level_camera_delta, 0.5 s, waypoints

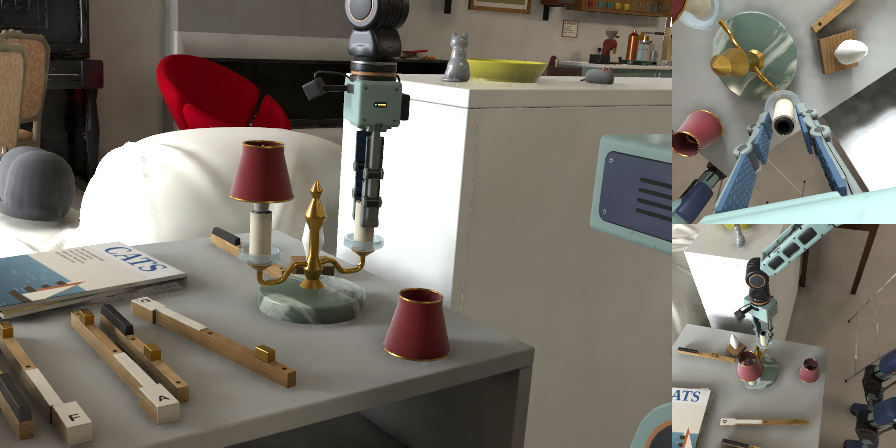R 55 250 1139, 0 100 -1, -20 1 98, 35. Camera 384, 1 23 97, 100 -5 0

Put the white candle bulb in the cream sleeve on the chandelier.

R500488500500500500509
